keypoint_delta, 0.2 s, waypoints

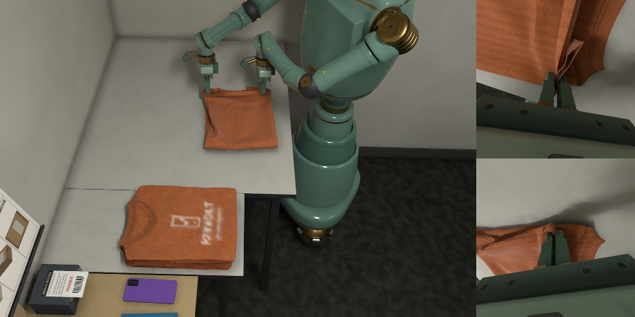R -101 1198 1404, 1 97 -25, -6 25 97, 3. L 122 1200 1410, 1 99 -14, -6 14 99, 7. Base. Camera 1255, 1 76 65, 100 -2 0

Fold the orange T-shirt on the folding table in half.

R500500501500501504500499496 L500500500500499496499501505 B500500500
